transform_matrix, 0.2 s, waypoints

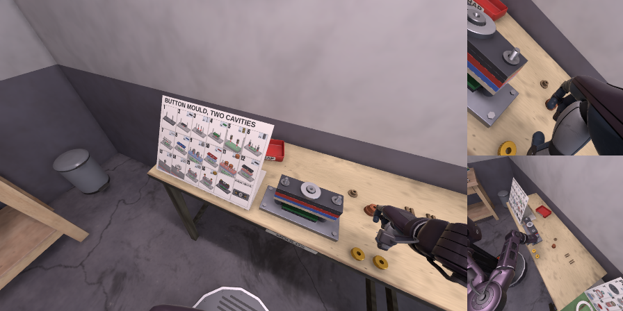R 412 -215 132, 1 0 -100, 100 4 1, 22, tips 13 15 91, 13 64 92, 5 37 62, -9 34 55, -18 33 50. Base. Camera 123 31 562, 63 30 -72, 43 -90 0
matrix: -0.041 0.999 0.005 0.412 0.999 0.041 0.000 -0.215 0.000 0.005 -1.000 0.132; gripper: 0.022; thumb: 0.013 0.015 0.091; index: 0.013 0.064 0.092; middle: 0.005 0.037 0.062; ring: -0.009 0.034 0.055; little: -0.018 0.033 0.050
base: 0.000 0.000 0.000

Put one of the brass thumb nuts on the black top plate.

matrix: -0.069 0.998 0.005 0.404 0.998 0.069 0.002 -0.228 0.001 0.005 -1.000 0.092; little: -0.018 0.033 0.049
